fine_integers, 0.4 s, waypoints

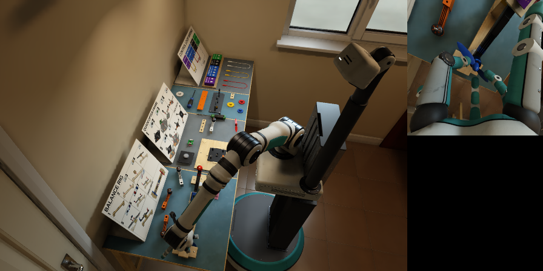R 442 440 131, 0 -35 -94, -93 34 -12, 39, tips 0 -27 146, 109 -35 133, 16 22 146, -16 23 147, -113 -36 129. Base. Camera 279 887 1378, 12 -64 -76, -98 -19 1
44161,43954,13130,16467,-23964,4249,3919,0,-2736,14629,10853,-3527,13311,1639,2233,14647,-1618,2251,14669,-11261,-3649,12928,0,0,0

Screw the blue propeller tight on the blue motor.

44213,43945,13194,23717,-15526,2735,3952,0,-2718,14704,11235,-3649,12924,1699,2309,14659,-1619,2298,14628,-11269,-3648,12920,0,3,0
